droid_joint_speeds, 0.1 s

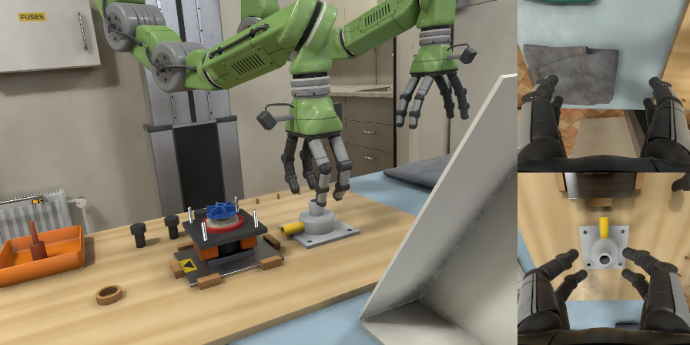R joints -25 31 14 58 133 130 -22, 569 28 88, 0 0 -100, -100 0 0, 63, tips 18 -44 146, 18 35 146, -18 37 147, -18 -35 147. L joints 25 -8 70 50 122 145 -173, 478 386 153, 0 0 -100, 0 -100 0, 126, tips 18 74 147, 18 -74 147, -18 -74 147, -18 74 147. Torso joints 807. Base. Camera 1091 -290 280, -89 38 -25, 41 91 -9

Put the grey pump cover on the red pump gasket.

[0.00, -0.03, -0.08, 0.03, 0.11, -0.17, 0.15, 0.47, 0.000, 0.009, -0.003, 0.000, 0.000, 0.000, 0.000, 0.000, 0.000, 0.000, 0.000, 0.000, 0.00, 0.00, 0.00, 0.00, 0.00, 0.00, 0.00, 0.00, 0.000, 0.000, 0.000, 0.000, 0.000, 0.000, 0.000, 0.000, 0.000, 0.000, 0.000, 0.000, 0.000, 0.000, 0.000, 0.00]
